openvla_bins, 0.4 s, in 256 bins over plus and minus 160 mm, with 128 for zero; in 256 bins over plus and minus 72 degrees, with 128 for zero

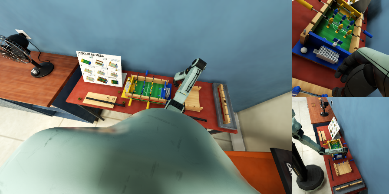R 307 -104 877, 31 51 80, -85 -22 47, 23, tips 19 35 149, 31 77 150, 8 77 150, -13 48 79. Base. Head 20 62. Camera 845, 0 -47 -88

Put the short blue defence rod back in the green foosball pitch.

147 143 138 122 119 109 51 128 128 128 128 128 128 128 128 128 128 128 128 128 128 128 128 128
